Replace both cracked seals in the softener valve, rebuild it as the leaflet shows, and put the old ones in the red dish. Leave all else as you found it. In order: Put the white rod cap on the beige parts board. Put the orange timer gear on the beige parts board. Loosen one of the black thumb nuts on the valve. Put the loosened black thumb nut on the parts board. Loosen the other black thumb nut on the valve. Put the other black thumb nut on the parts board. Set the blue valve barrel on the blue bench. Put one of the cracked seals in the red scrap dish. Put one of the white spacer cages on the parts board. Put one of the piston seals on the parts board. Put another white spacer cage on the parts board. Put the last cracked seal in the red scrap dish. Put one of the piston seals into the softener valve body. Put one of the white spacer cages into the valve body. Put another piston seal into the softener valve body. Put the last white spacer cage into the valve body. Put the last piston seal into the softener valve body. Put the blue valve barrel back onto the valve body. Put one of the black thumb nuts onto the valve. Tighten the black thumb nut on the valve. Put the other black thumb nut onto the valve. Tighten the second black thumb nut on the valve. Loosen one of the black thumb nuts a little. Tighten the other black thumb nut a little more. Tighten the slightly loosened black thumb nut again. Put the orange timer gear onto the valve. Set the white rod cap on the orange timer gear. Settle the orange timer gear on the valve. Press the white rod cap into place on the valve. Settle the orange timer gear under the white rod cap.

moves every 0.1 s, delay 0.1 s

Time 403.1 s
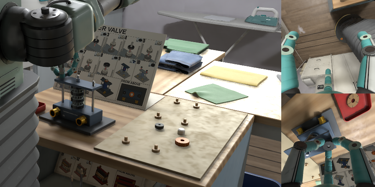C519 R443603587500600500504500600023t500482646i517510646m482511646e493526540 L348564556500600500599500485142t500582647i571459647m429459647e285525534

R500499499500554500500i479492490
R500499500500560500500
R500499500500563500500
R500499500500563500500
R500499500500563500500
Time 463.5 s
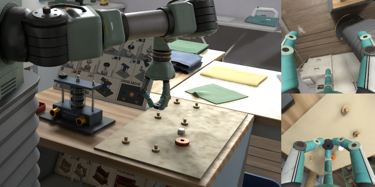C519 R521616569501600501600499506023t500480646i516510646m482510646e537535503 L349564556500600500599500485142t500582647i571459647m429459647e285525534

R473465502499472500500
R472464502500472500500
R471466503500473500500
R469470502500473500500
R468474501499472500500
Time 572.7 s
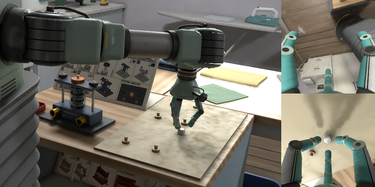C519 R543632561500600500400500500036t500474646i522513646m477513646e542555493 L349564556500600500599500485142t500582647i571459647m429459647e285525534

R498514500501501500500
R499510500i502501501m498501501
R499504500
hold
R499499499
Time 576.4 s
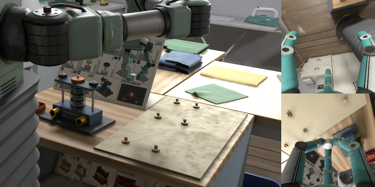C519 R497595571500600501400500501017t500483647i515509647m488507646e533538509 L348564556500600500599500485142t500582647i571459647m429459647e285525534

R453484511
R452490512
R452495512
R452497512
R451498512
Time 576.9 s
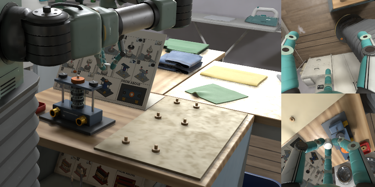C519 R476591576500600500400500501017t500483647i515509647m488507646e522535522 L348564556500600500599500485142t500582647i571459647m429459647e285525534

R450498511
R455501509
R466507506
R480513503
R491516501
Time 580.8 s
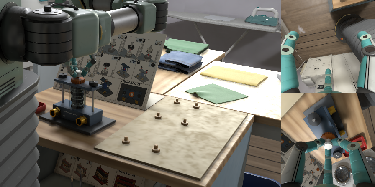C519 R457600579500600500400500501016t500483646i514509646m488507646e511542533 L348564556500600500599500485142t500582647i571459647m429459647e285525534

R501506498
R501507498
R501507498
R501506498
R501507498
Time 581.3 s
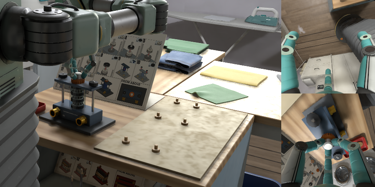C519 R457602579500600501400500501016t500483646i514509646m488507646e511543533 L348564556500600500599500485142t500582647i571459647m429459647e285525534

hold
Rt499519490m520487487
Rt499519490i478484485
Rt499519490
Rt499520490
Rt499520490
R501506498t499520490
Rt499520489
Rt499520489
Rt499520489
Rt499520489
Rt499520489
Rt499520489
R501505498t499510495i489491494m511493494
R501504498t500500501i499500500m501500500
R501502498t500499500i501501500m499501500
R501500498t500498500i502501500m498501500
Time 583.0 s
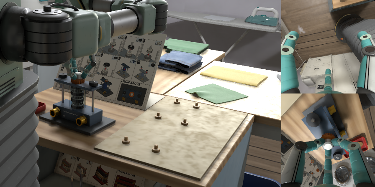C519 R457602579500600501400500501018t500482646i515510646m487508646e511543533 L348564556500600500599500485142t500582647i571459647m429459647e285525534

R501498498t500496500i503501500m497501500
R501496498i503501500m497501500
R501495498t500497500
Rt500499500m497502500
Ri501500500m497502500
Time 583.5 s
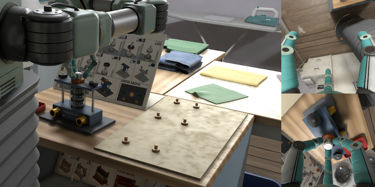C519 R457601579500600500400500501026t500478646i518512646m484509646e511542533 L348564556500600500599500485142t500582647i571459647m429459647e285525534

hold
Rm498501500
Ri501500500
Rt500499500
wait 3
R501499498
hold
hold
R500498499
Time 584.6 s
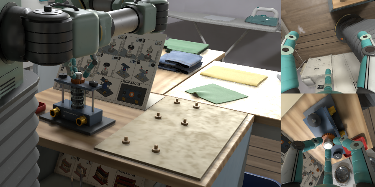C519 R457601579500600500400500501030t500477646i520512646m480512646e511542533 L348564556500600500599500485142t500582647i571459647m429459647e285525534

R500496499t500503500i498498500m503498500
Rt500504500i497498500
R500497499t500504500m504498500
Rt500504500i497498500m504498500
Rt500504500i497498500m504498500
Rt500499500i501500500m500499500
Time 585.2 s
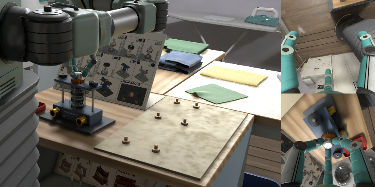C519 R457600579500600500400500501022t500481647i517510646m484509647e511542533 L348564556500600500599500485142t500582647i571459647m429459647e285525534

Rt500509495i488493493m512493493
Rt500519489i476486484m524486484
Rt500526484i469482476m531482475
Rt500525485i470483477m529483477
hold
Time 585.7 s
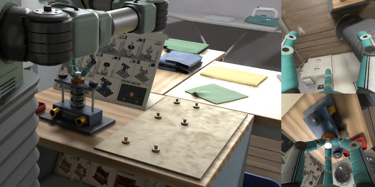C519 R457600579500600500400500501017t500483645i515509645m487508645e511542533 L348564556500600500599500485142t500582647i571459647m429459647e285525534

Rt500524486
Ri470482478
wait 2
R501502499
R501505499
R501507499
R501508499
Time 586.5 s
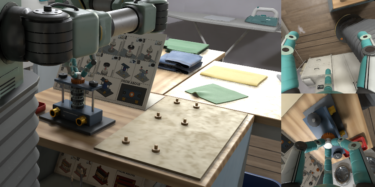C519 R457601579500600501400500501017t500483645i515509645m487508645e511542533 L348564556500600500599500485142t500582647i571459647m429459647e285525534

R501508499
R501508498
hold
R501509498
Ri471482478m528484479
Ri470483478m529483478
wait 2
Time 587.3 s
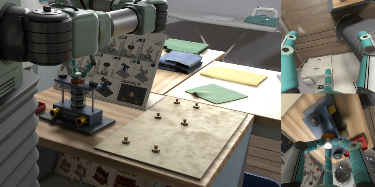C519 R457601579500600501400500501017t500483645i515509645m487508645e511543533 L348564556500600500599500485142t500582647i571459647m429459647e285525534

hold
hold
hold
R501508498
R501506498
R501504498
R501503498
R501502499
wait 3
R501502499
hold
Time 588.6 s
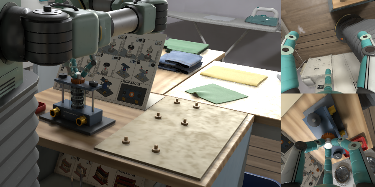C519 R457601579500600500400500501017t500484645i515509645m487508645e511542533 L348564556500600500599500485142t500582647i571459647m429459647e285525534

hold
hold
hold
R501501499
R501499499
hold
hold
hold
hold
hold
hold
hold
R500499499
R500498499
hold
hold
hold
hold
hold
hold
hold
R500497499
hold
R500496499
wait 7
R500496498
hold
hold
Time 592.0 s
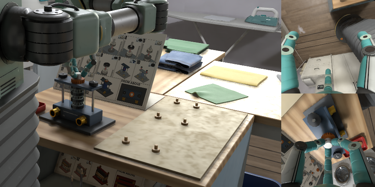C519 R457600579500600500400500501017t500483645i515509645m487508645e511542533 L348564556500600500599500485142t500582647i571459647m429459647e285525534

hold
hold
hold
hold
hold
hold
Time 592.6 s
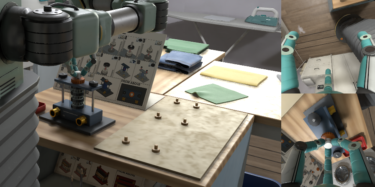C519 R457599579500600501400500501017t500483645i515509645m487508645e511542533 L348564556500600500599500485142t500582647i571459647m429459647e285525534

hold
hold
hold
R500497498
R500495499
R500494499
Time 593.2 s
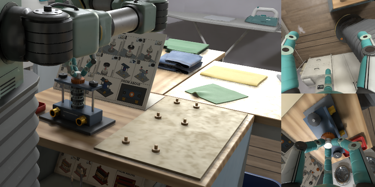C519 R457599579500600500400500501017t500483645i515509645m487508645e511541533 L348564556500600500599500485142t500582647i571459647m429459647e285525534

R500494499
R500494499
R500495499
R501496498i470482477m530483476
hold
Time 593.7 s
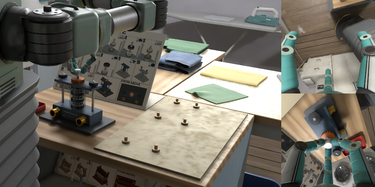C519 R456597579500600500400500501017t500483645i515509645m487508645e510540533 L348564556500600500599500485142t500582647i571459647m429459647e285525534

hold
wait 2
R501500499
hold
R501502499
R501502499
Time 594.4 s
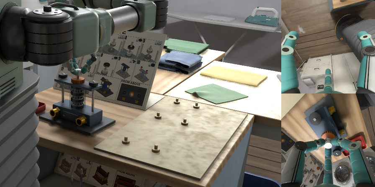C519 R457598579500600500400500501017t500483645i515509645m487508645e510540533 L348564556500600500599500485142t500582647i571459647m429459647e285525534

R501503499
R501502498
R501502498
R501503498
R501503499
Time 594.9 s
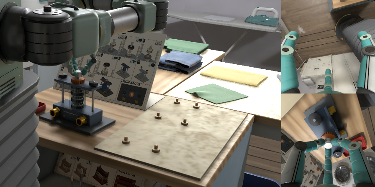C519 R457599579500600500400500501017t500483645i515509645m487508645e511541533 L348564556500600500599500485142t500582647i571459647m429459647e285525534

R500502499
R501501499
R501501499
hold
hold
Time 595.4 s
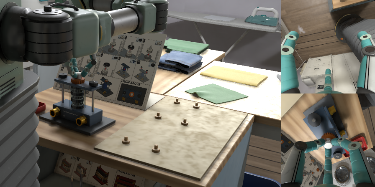C519 R457600579500600500400500501017t500483645i515509645m487508645e511542533 L348564556500600500599500485142t500582647i571459647m429459647e285525534

hold
R501502499
R501505499
R501508499
R501510499
R501510499
R501511499
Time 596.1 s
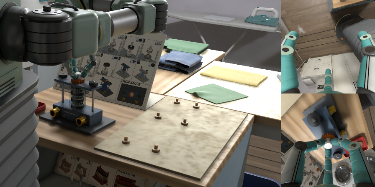C519 R457601579500600501400500501017t500483645i515509645m487508644e511543533 L348564556500600500599500485142t500582647i571459647m429459647e285525534

Ri470483478m528483478
R501512499
R501513499
hold
hold
hold
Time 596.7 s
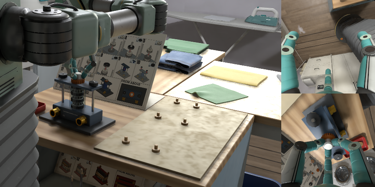C519 R457602579500600501400500501016t500484645i514510645m488508644e510543533 L348564556500600500599500485142t500582647i571459647m429459647e285525534

R501511498
hold
R501512498
hold
R501513498
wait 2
R501511498
R501510498
R501508498
R501506498
R502504498
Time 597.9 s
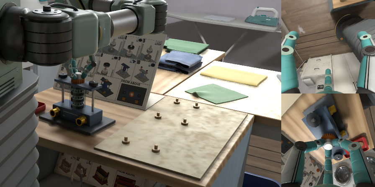C519 R457602579500600501400500501016t500484645i514510644m488508644e510543533 L348564556500600500599500485142t500582647i571459647m429459647e285525534

R502503498
R502501498
R501501498
hold
R501501498
hold
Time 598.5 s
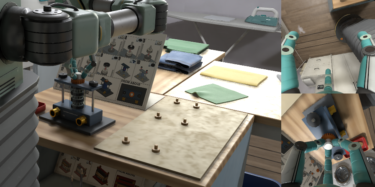C519 R457602579500600501400500501016t500484645i514510645m488507644e511543533 L348564556500600500599500485142t500582647i571459647m429459647e285525534

hold
hold
R502499498
R502498498
hold
hold
hold
hold
hold
hold
hold
R501498498
R501497498
hold
Rm529485478
hold
hold
hold
hold
hold
hold
hold
R501499498
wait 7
Rt500517491i478485485m522489486
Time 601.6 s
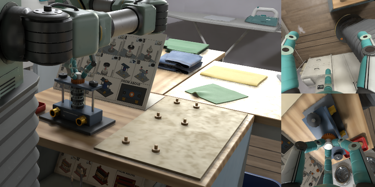C519 R457602579500600500400500501016t500484645i514510645m487507644e511543533 L348564556500600500599500485142t500582647i571459647m429459647e285525534

Rt500505498i493495497m507497497
Rt500499500i501500500m499500500
Rt500498500i501501500m499501500
Rt500497500i502501500m498501500
Rt500496500i503502500m497502500
Rt500492501i508503501m491505501
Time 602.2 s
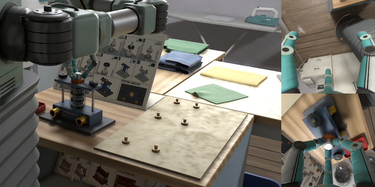C519 R457602579500600500400500501024t500480645i517512646m484509645e511543533 L348564556500600500599500485142t500582647i571459647m429459647e285525534

Rt500493501i508503501m491505501
R500499499t500495501i508503501
Rt500497501i506502501
Ri502500500
Rt500499500i500499500
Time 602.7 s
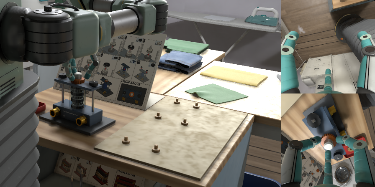C519 R457602579500600500400500501042t500471647i526515646m475514646e511543533 L348564556500600500599500485142t500582647i571459647m429459647e285525534

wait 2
R501489498t500499500m499501500
R501479498t500497500i502501500m498501500
R500466497
R500462495t500496500i503502500m496502500
R502466487t500496500i504502500m496502500
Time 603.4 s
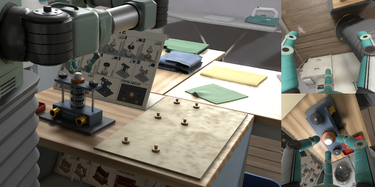C519 R457592579500600501400500501047t500468647i528516646m473516646e511537532 L348564556500600500599500485142t500582647i571459647m429459647e285525534

R504475478t500496500i503502500m496502500
R507487467t500494500i506504500m494503500
R508494459t500496500i503502500m497502500
R510500454t500492500i507504500m493504500
R511502453t500496500i503502500m497502500
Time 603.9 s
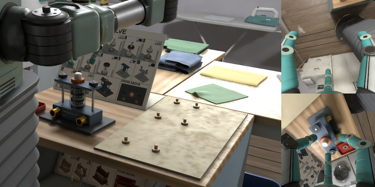C519 R460586565500600501400500501063t500460647i534519647m466519646e519534525 L348564556500600500599500485142t500582647i571459647m429459647e285525534

R511501452t500491500i508505500m492505500
R510500452t500497500i504502500m497502500
R509500452t500491500i509505500m491505500
R508501454t500497500i504502500m496502500
R508502457t500491500i508505500m492505500
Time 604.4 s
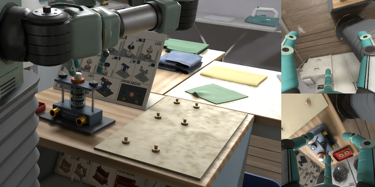C519 R466587544500600501400500501084t500450647i543525647m457525646e529536515 L348564556500600500599500485142t500582647i571459647m429459647e285525534

R508502462t500497500i503502500m497502500
R507501469t500493500i506504500m494504500
R505501478i504502500
R502500487
hold
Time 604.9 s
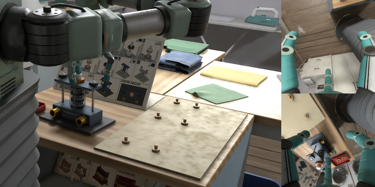C519 R469588532500600501400500501099t500442647i550529647m450529646e534538508 L348564556500600500599500485142t500582647i571459647m429459647e285525534

hold
hold
hold
hold
hold
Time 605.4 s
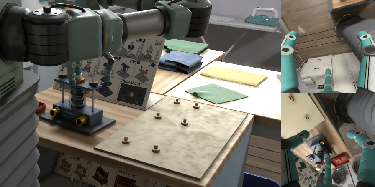C519 R469588531500600500400500501100t500442647i550529647m450529646e534538508 L348564556500600500599500485142t500582647i571459647m429459647e285525534

hold
hold
hold
hold
hold
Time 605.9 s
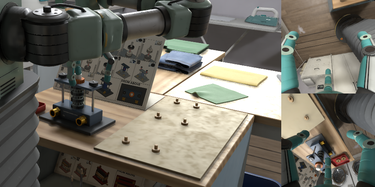C519 R469588531500600500400500501100t500442647i550529647m450529646e534538508 L348564556500600500599500485142t500582647i571459647m429459647e285525534

done
